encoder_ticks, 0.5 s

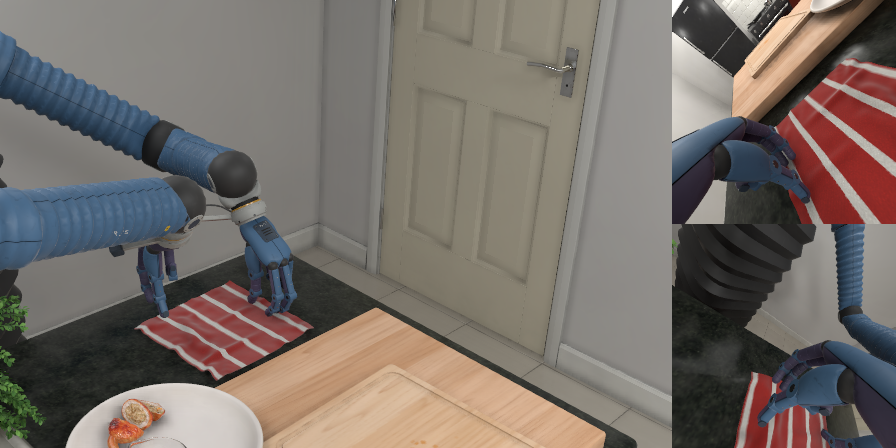R joints 99 55 -113 119 119 -55 -68, 528 -187 984, 3 -3 -100, -44 90 -4, 38, tips 15 15 144, 24 68 142, 6 67 142, -9 32 70. L joints 54 21 -63 102 43 -75 26, 690 -86 930, -3 3 -100, -75 66 4, 38, tips 14 -15 144, 24 -68 142, 6 -68 142, -9 -32 71. Torso joints 469. Camera 818 -1485 1777, 0 90 -44, 100 2 3
3173,2671,757,3398,3407,1417,1275,38,15,15,144,24,68,142,6,67,142,-9,32,70,2665,2290,1330,3206,2540,1193,2349,38,14,-15,144,24,-68,142,6,-68,142,-9,-32,71,469

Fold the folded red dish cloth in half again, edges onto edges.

3172,2651,789,3330,3471,1251,1062,38,15,15,144,24,68,142,6,68,142,-9,32,70,2664,2291,1329,3206,2539,1194,2349,38,15,-15,144,25,-69,143,6,-68,142,-9,-31,70,469
